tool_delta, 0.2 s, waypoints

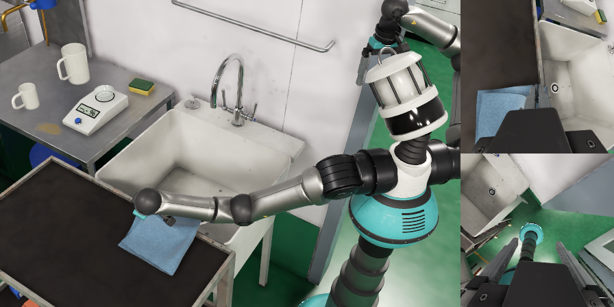R 464 785 1190, 0 100 0, 97 0 24, 80. L -216 1126 953, -19 80 57, 47 -44 77, 5. Camera 2072, 3 68 73, 100 -4 0

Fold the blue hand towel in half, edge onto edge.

R500500499 L488511509489499495495
